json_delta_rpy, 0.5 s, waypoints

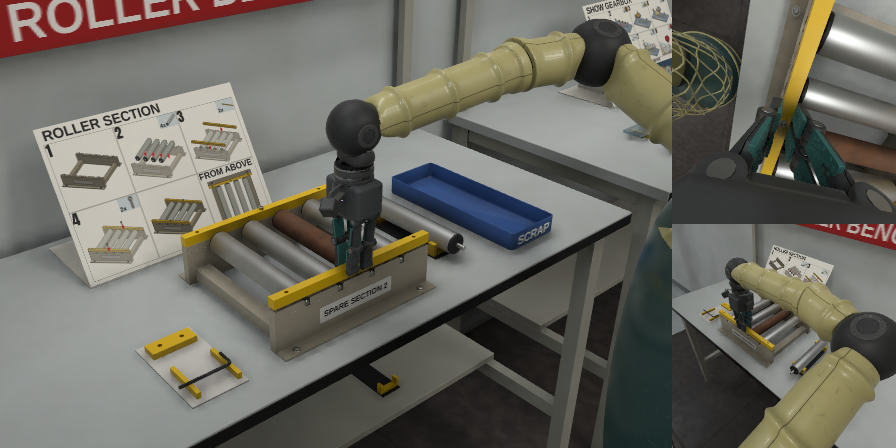R 556 303 111, 0 0 -100, 98 21 0, 15. Camera -443 853 783, 78 -41 -47, -46 -89 -1

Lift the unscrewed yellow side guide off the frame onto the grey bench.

{"arm": {"position": {"x": 0.9, "y": -0.4, "z": 19.6}, "grip": 0.00}}
